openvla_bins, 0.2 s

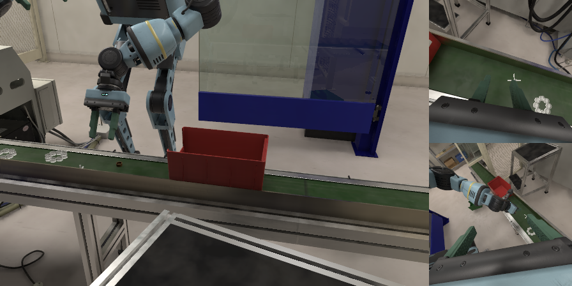R -476 -402 985, 70 71 -6, -54 47 -70, 110. L -307 -23 955, -10 98 -17, -99 -9 9, 42. Camera 912, 2 -90 -44

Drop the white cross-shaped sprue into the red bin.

128 128 128 128 128 128 255 105 136 133 124 153 139 97
